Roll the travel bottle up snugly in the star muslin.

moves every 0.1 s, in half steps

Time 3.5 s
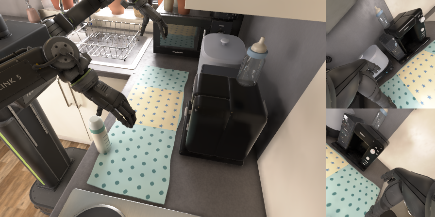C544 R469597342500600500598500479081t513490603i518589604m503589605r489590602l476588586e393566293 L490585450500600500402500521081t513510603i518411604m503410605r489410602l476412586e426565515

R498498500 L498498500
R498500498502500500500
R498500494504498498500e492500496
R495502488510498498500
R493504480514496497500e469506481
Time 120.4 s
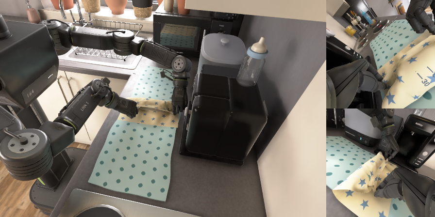C544 R469648398508594534599497487000t513534606i514545606m505537562r492534555l482533550e421600314 L515647398500600500508500600000t512467606i514457605m505462552r491464547l482465543e456598458

Rt502523490i504477489r500500497
Rm500500497l500500498
Rr500500498l501500498
Rm500500497r500500498
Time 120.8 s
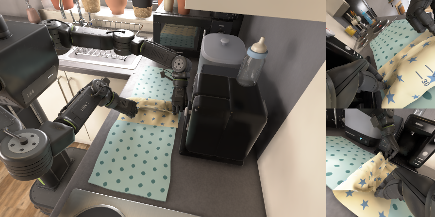C544 R469648398508594534599497487000t512534606i514544606m505537558r492534552l482533547e421600314 L515647398500600500508500600000t512467606i514457605m505462552r491464547l482465543e456598458

Rt503523491r500500498l500500498
Rm500500497r500500498
Rr500500498l500500498
R496498500m500500498r500500498
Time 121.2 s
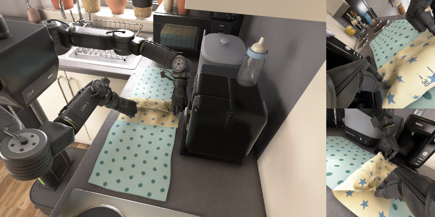C544 R469648398507594534599497487000t512535606i514544606m505537555r492534550l482533545e421600314 L515647398500600500508500600000t512467606i514457605m505462552r491464547l482465543e456598458

R492496502m500501498r500501498l500501498
R486492503
R480490505
R476490507r500501499l500501499
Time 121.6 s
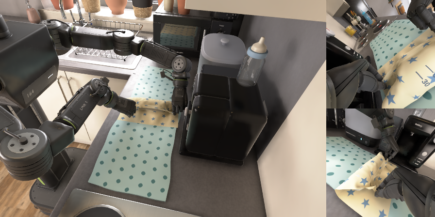C544 R468647399508594534599497487000t512535606i514544606m505538553r492535548l482534543e421600314 L515647398500600500508500600000t512467606i514457605m505462552r491464547l482465543e456598458

R476492509e502492504
R476492509
R476494511r499501499
R476496511
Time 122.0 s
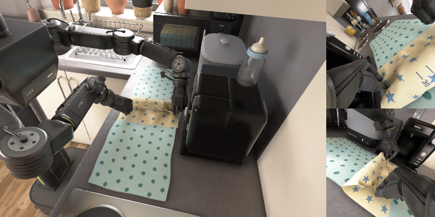C544 R464646400508594534599497487000t512535606i514544606m505538553r492536547l482535542e421599314 L515647398500600500508500600000t512467606i514457605m505462552r491464547l482465543e456597458

R478496511e506488506
R479496513e511480512
R479496515
R483496517e513476515
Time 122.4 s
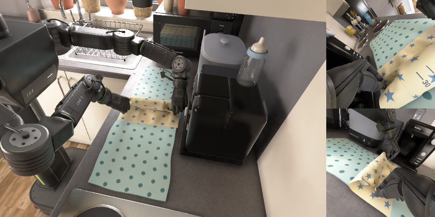C544 R462646402508594534599496487000t512535606i514544606m505538553r491536547l481535542e423597315 L515647397500600500508500600000t512467606i514457605m505462552r491464547l482465543e456597458

R485498515e511476516
R490498510
hold
hold
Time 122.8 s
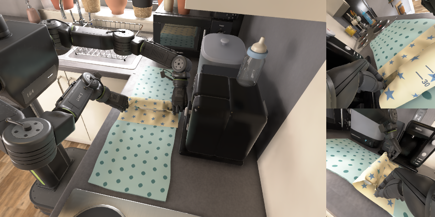C544 R460646404508594534599497487000t512535606i514544606m505538553r491536547l481535542e424594317 L515647398500600500508500600000t512467606i514457605m505462552r491464547l482465543e456597458

hold
hold
hold
hold
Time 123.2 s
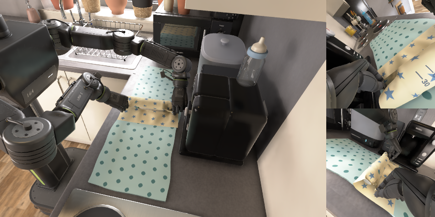C544 R460646404508594534599497487000t512535606i514544606m505538553r491536547l481535542e424594317 L515647398500600500508500600000t512467606i514457605m505462552r491464547l482465543e456597458

hold
hold
hold
hold
hold
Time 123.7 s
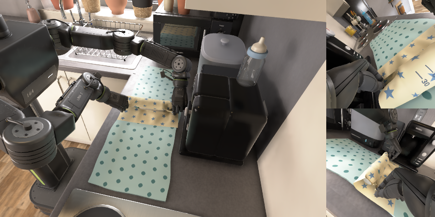C544 R460646404508594534599497487000t512534606i514544606m505538553r491536547l481535542e424594317 L515647398500600500508500600000t512467606i514457605m505462552r491464547l482465543e456597458

hold
hold
hold
hold
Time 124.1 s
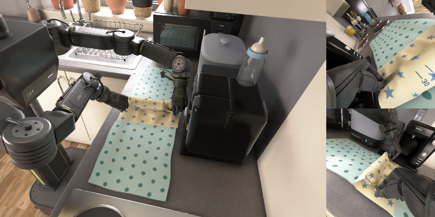C544 R460646404508594534599497487000t512534606i514544606m505538553r491536547l481535542e424594317 L515647398500600500508500600000t512467606i514457605m505462552r491464547l482465543e456597458

hold
hold
hold
hold
